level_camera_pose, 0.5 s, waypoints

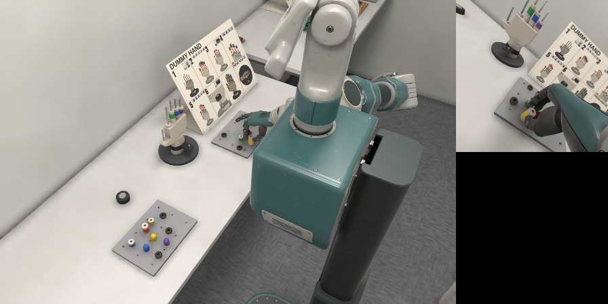R 92 1000 1051, -15 99 8, -86 -17 49, 13, tips 16 40 123, 22 69 128, 3 66 128, -16 134 108, -35 118 92. Base. Camera 1809, 0 71 70, 100 0 0
R523750513485599508414483549013t500500500i500500500m500500500r500500500l500500500 B500500500

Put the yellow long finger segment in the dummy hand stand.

R519734512485599508414483547000t499503499i500499500m500498499
